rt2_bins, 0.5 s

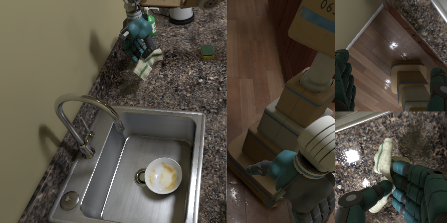R 616 -527 1052, -1 1 -100, 45 -89 -1, 0, tips 0 -11 176, 43 14 182, 14 14 182, -14 14 182, -43 14 182. L 653 241 1037, 0 0 -100, 0 -100 0, 156, tips 0 97 180, 43 -93 183, 14 -93 183, -14 -93 183, -43 -93 183. Camera 974 258 1650, -32 -56 -77, -81 58 -8

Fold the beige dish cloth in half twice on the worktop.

0 131 125 128 128 128 128 255 128 128 128 128 128 128 128 128 128 128 128 128 128 128 128 128 128 128 128 128 128 0 128 128 128 128 128 128 128 128 128 128 128 128 128 128 128
